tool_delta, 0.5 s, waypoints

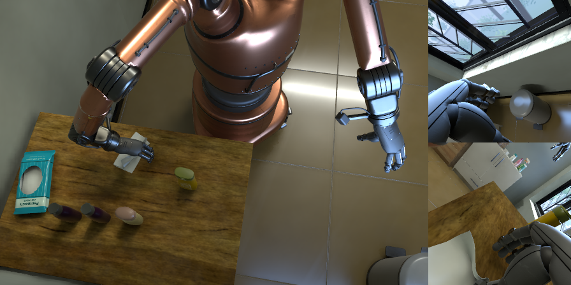R -252 1110 391, 21 98 -3, 95 -22 -21, 44, tips 13 7 103, 18 64 105, 4 64 105, -11 64 102. L 373 838 292, 0 100 0, -58 0 81, 81, tips 13 10 103, 18 -89 104, 3 -89 105, -11 -90 102. Camera 1131, -2 93 36, 100 2 0

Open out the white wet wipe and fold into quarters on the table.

R492501458518499500497t500505501i500502500m500502500r500502500 L500500500
